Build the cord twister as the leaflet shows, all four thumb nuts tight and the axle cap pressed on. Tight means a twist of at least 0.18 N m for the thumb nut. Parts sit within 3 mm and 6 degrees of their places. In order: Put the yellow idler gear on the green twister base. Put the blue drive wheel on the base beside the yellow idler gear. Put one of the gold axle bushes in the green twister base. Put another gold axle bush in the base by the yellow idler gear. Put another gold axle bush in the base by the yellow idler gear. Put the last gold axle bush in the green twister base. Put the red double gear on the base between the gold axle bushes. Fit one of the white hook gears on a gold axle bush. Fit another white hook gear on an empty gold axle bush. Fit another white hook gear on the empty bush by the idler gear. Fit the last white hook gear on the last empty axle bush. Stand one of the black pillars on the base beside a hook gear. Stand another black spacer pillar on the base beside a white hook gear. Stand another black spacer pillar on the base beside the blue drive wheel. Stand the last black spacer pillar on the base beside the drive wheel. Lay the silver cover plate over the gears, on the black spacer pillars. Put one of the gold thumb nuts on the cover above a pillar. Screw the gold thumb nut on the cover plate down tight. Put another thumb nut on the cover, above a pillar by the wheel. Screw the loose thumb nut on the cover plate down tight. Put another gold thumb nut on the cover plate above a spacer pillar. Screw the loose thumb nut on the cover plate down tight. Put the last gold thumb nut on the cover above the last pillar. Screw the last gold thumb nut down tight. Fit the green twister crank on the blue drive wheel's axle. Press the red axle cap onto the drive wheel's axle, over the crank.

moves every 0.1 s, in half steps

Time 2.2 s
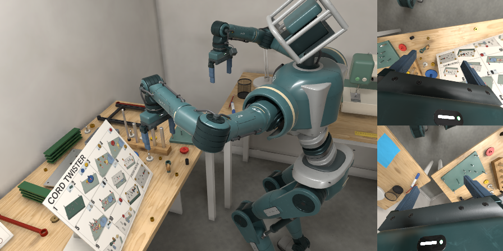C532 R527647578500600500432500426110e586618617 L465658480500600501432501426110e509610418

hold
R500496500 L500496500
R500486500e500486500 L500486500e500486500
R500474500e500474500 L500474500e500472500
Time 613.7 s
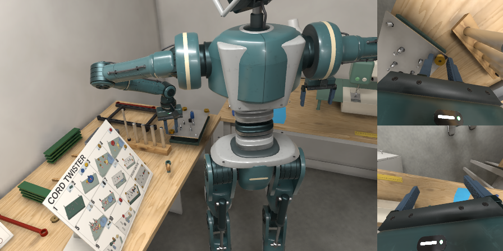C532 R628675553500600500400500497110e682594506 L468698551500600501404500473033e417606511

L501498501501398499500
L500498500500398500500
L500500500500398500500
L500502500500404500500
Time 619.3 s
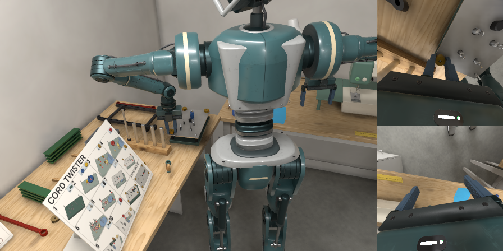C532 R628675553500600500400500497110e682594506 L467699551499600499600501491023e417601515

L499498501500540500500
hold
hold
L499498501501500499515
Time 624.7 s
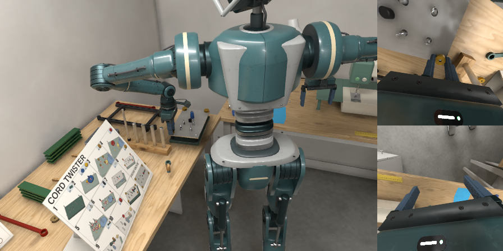C532 R628675553500600500400500497110e682594506 L467698551499600501478501402023e417607509

L501502499500542500500
L501502499500570500500
L501500499500590500500
L501500499500600500500
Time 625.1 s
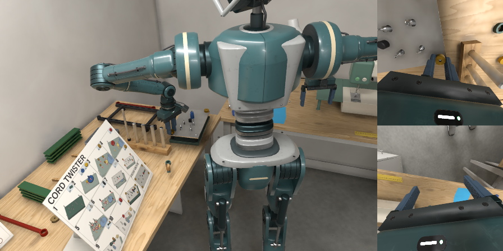C532 R628675553500600500400500497110e682594506 L468699551500600501429501429023e417607510

L501500499500602500500
L501502499500604500500e500492508
L500502497500602500500
L500502497500602500500
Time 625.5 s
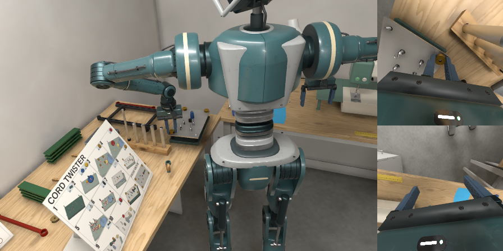C532 R628675553500600500400500497110e682594506 L468699551501600501400501500023e417606511

L500502497500600500500
L499502499500602500500
L499502499499602501500
L500500500500478500500
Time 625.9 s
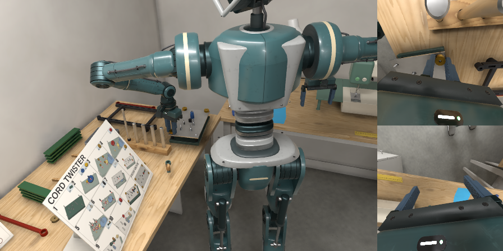C532 R628675553500600500400500497110e682594506 L468699551501600500420501560024e417605511

hold
hold
hold
hold
L500500500500500500492
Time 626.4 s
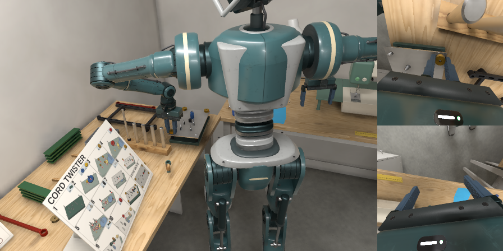C532 R628675553500600500400500497110e682594506 L468699551501600501407501538023e417606511

hold
L501500501500502500500
L501500501500506500500
L501500501500508500500
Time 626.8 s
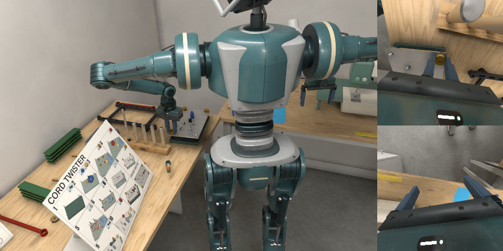C532 R628675553500600500400500497110e682594506 L468699551501600501408501539023e417606511

L500500503500508500500
L500500503500506500500
hold
hold
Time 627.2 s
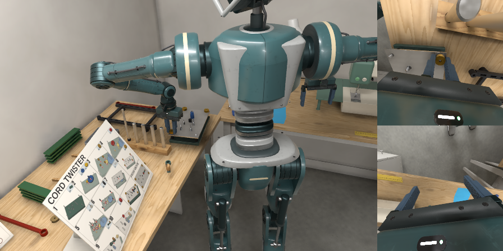C532 R628675553500600500400500497110e682594506 L468699551501600501409501542023e417606511

L501500501500502500515
L500500503500502500510
L500500500
hold
hold
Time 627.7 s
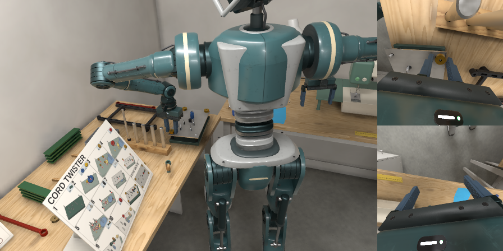C532 R628675553500600500400500497110e682594506 L468699551501600501409501542033e417606511

hold
L499496499
L499490499
L500478500
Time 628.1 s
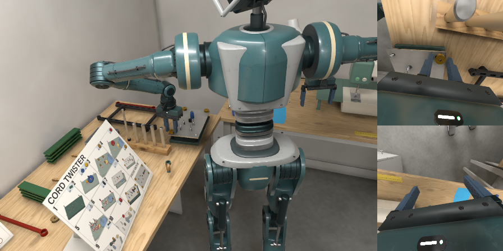C532 R628675553500600500400500497110e682594506 L468697551501600501409501542033e417605510

L500466500
L499454499500498500500
L494444497499494501500
L489442491494488503500
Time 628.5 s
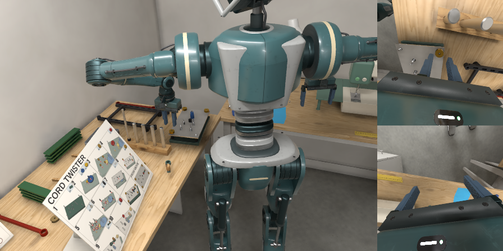C532 R628675553500600500400500497110e682594506 L467686550501600500408501539033e415601507

L484444485487478504500
L478450482484472504500
L475458479484468504500
L476466476484468504500
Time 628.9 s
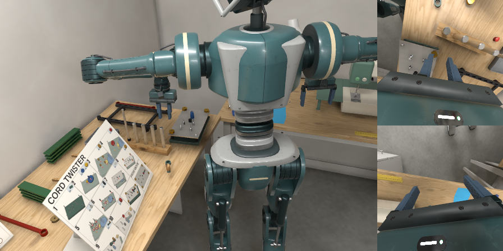C532 R628675553500600500400500497110e682594506 L462676546499599489402501518033e414597502

L474468472483468502500
L469470469484472501500
L463478460487476501500
L457486453490484501500
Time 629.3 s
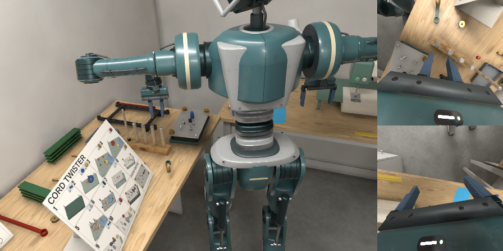C532 R628675553500600500400500497110e682594506 L455670539502598478400501498033e413593494

L457494450496494501500
L457500450
L455502451500500500500e508478435
L455504451e511480438
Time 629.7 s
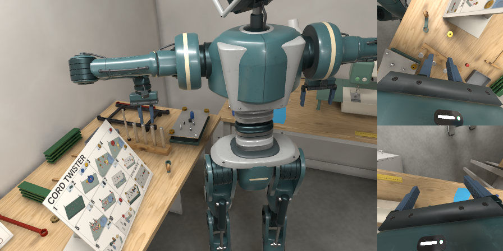C532 R628675553500600500400500497110e682594506 L445670528502597477400501496033e414587480

L460506453e512478442
L464518455
L473536459
L484550468
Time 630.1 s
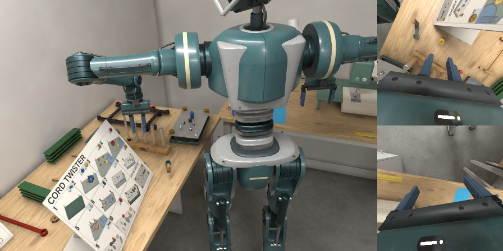C532 R628675553500600500400500497110e682593506 L438675518502597477400501496033e416583471

L492558480
L498562486
L499564484
L499564484
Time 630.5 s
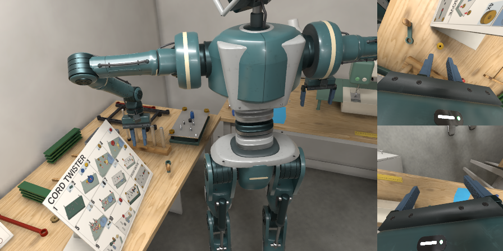C532 R628675553500600500400500497110e682593506 L437689514502597477400501496033e415584476

L501562486
L502556487
L500546489
L500534492
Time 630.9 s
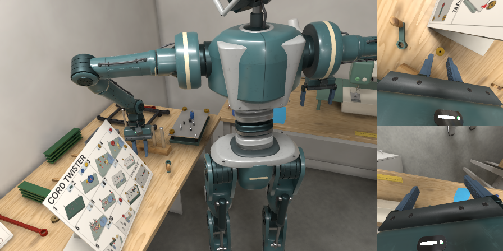C532 R628675553500600500400500497110e682593506 L437701511502597477400501496033e413589484

L500524494
L500514494
hold
hold
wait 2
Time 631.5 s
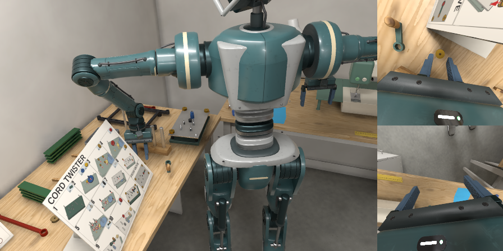C532 R628675553500600500400500497110e682593506 L437704511502597477400501496033e413590486

hold
L500502500
L500504500
L501508499
L502510496
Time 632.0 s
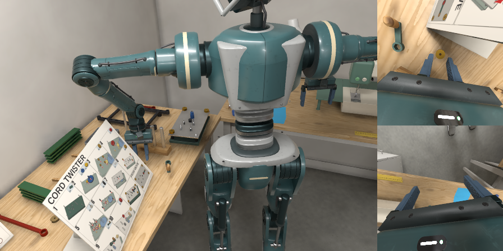C532 R628675553500600500400500497110e682593506 L438705511502597477400501497033e413591486

L500510494
L500512494
L500512494
L500510497
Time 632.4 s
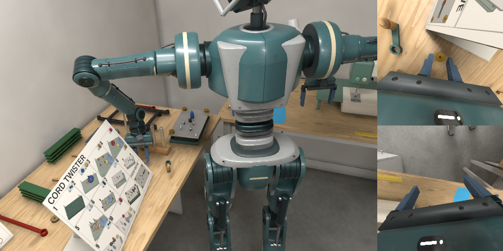C532 R628675553500600500400500497110e682593506 L438707509502597477400501496033e413592488

L500510497
L500512497
L500510497
L502510496499498501500
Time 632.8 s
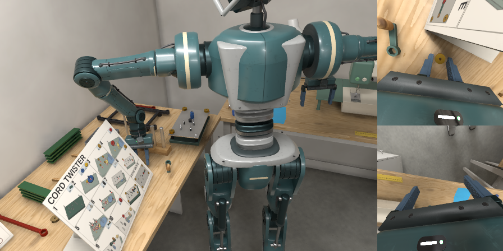C532 R628675553500600500400500497110e682593506 L438710509502597477400501496033e413593489

L502508496
L500506497
L499504499
L500502500
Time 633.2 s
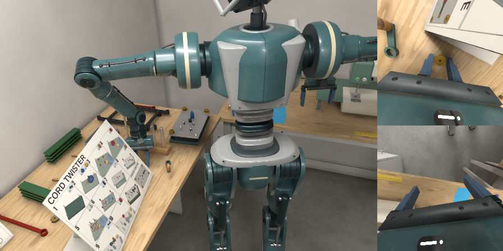C532 R628675553500600500400500497110e682593506 L438711508501597477400500496033e413594490

hold
hold
L500500500500500500496
hold
L500500500500500500496
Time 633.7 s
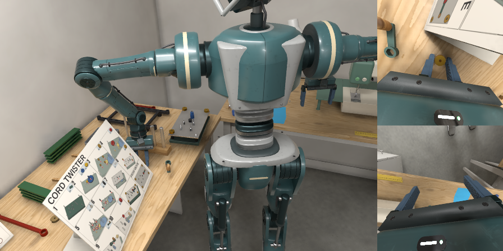C532 R628675553500600500400500497110e682593506 L438711508501597477400500496026e413594490

hold
L500500500500500500496
hold
L500500500500500500496
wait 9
L500494503
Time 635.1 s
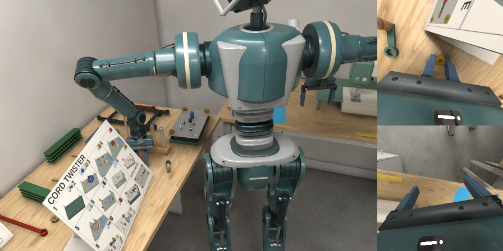C532 R628675553500600500400500497110e682593506 L438711508501597477400500496024e413594490

L500484506
L500472508
L498462510
L498450513
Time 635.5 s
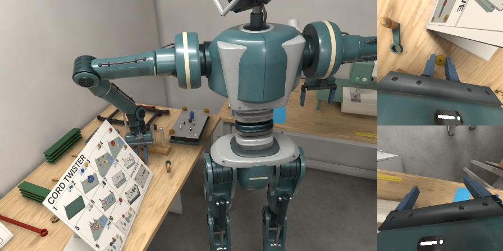C532 R628675553500600500400500497110e682593506 L438705510501597477400500496024e413591487

L499440514e505476455
L499436514e506478454
L498434513e507478458
L498436515e509480465
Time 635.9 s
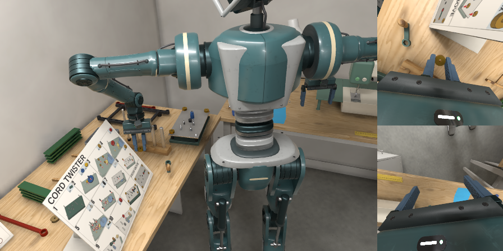C532 R628674553500600500400500497110e682593506 L437691513501597477400500496024e414586477

L501440516
L502438517499500499500
L505438520
L516448526500496500500
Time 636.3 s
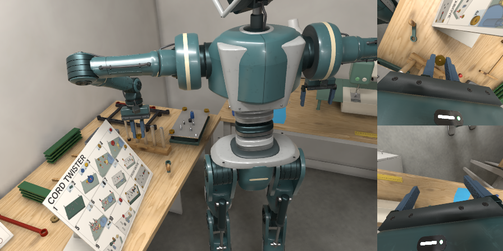C532 R628675553500600500400500497110e682594505 L438677517502597477400501496024e416582471

L527460535500494500500
L541474541500492500500
L549488545500490500500
L552494545500488500500
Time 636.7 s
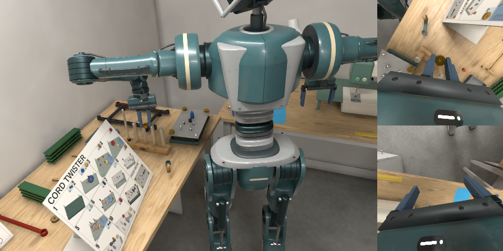C532 R628675553500600500400500497110e682594505 L446671526503597477401500489024e414586478

L551496543500488500500
L552498545501488499500
L552500542499488499500
L555502539499488499500
